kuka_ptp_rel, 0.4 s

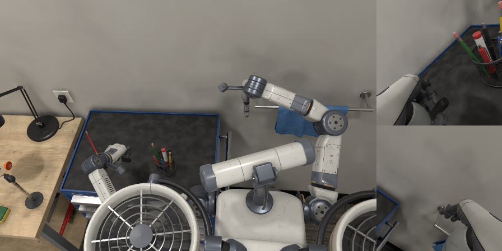R joints 121 11 -80 82 -97 98 -110, 458 35 310, 0 0 -100, 100 0 0, 96, tips 15 -12 123, 21 106 124, 4 106 125, -13 107 122, -28 104 102. L joints -36 58 71 87 95 -85 -43, 295 529 94, 14 -7 -99, -96 23 -15, 5, tips 18 -32 106, 19 -60 107, 6 -45 63, -10 -42 57, -22 -42 51. Torso joints 632. Camera -349 87 1239, 59 14 -80, 11 -99 -9

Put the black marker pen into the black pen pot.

R: PTP_REL {A1 -0.12, A2 0.03, A3 -0.07, A4 0.17, A5 -0.07, A6 -0.09, A7 0.13}
L: PTP_REL {A1 0.30, A2 -2.46, A3 10.45, A4 10.48, A5 6.45, A6 -3.65, A7 33.39}
L: GRIP(0.0)
L: SET_thumb({thumb_x 0.8, thumb_y -0.3, thumb_z -0.3})
L: SET_index({index_x 0.4, index_y 0.6, index_z -0.2})
L: SET_ring({ring_x 0.2, ring_y -1.0, ring_z -1.0})
SET_torso({t1 1.1})
